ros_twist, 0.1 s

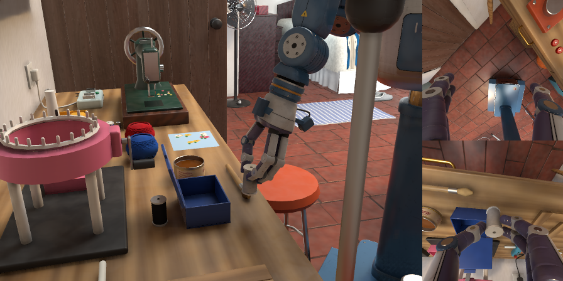R 527 -254 99, 33 -25 -91, 58 82 -1, 22, tips 0 -19 145, 12 20 146, -12 20 146. L 659 225 204, 0 0 -100, 0 -100 0, 126, tips 0 75 145, 12 -74 147, -12 -74 147. Camera 1126 38 424, -78 -50 -37, -53 85 -2

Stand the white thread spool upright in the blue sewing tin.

right_twist: {linear: {x: 0.023, y: -0.073, z: 0.033}, angular: {x: 0.05, y: 0.09, z: 0.00}}
right_gripper: {position: 0.007}
right_thumb: {thumb_x: 0.000, thumb_y: 0.000, thumb_z: 0.000}
right_index: {index_x: 0.000, index_y: 0.000, index_z: 0.000}
right_middle: {middle_x: 0.000, middle_y: 0.000, middle_z: 0.000}
left_twist: {linear: {x: 0.000, y: 0.000, z: 0.000}, angular: {x: 0.00, y: 0.00, z: 0.00}}
left_gripper: {position: 0.126}
left_thumb: {thumb_x: 0.000, thumb_y: 0.000, thumb_z: 0.000}
left_index: {index_x: 0.000, index_y: 0.000, index_z: 0.000}
left_middle: {middle_x: 0.000, middle_y: 0.000, middle_z: 0.000}
